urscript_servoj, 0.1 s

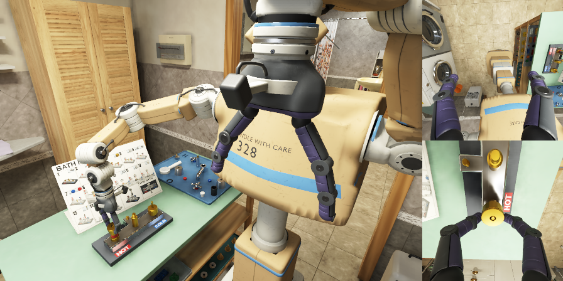R joints 57 64 -76 86 -73 -13 18, 334 -473 113, 0 0 -100, 0 100 0, 35, tips 0 -26 146, 0 25 146. L joints 158 -11 -146 67 -58 85 -113, 387 120 594, 1 0 -100, 0 -100 0, 126, tips 0 75 146, 0 -74 147. Torso joints 668. Base. Camera 619 219 759, -72 -57 -40, -63 78 1
servoj([0.9992, 1.1173, -1.3341, 1.4990, -1.2674, -0.2217, 0.3161]) # right
rq_move(185) # right
set_thumb([0.000, -0.026, 0.146]) # right
set_index([0.000, 0.025, 0.146]) # right
servoj([2.7529, -0.1888, -2.5505, 1.1761, -1.0092, 1.4817, -1.9673]) # left
rq_move(0) # left
set_thumb([0.000, 0.075, 0.146]) # left
set_index([0.000, -0.074, 0.147]) # left
set_torso([0.668])
set_base([0.000, 0.000, 0.0000])

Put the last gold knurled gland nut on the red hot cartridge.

servoj([0.9874, 1.1127, -1.3375, 1.4864, -1.2501, -0.2243, 0.3058]) # right
rq_move(215) # right
set_thumb([0.000, -0.012, 0.142]) # right
set_index([0.000, 0.006, 0.140]) # right
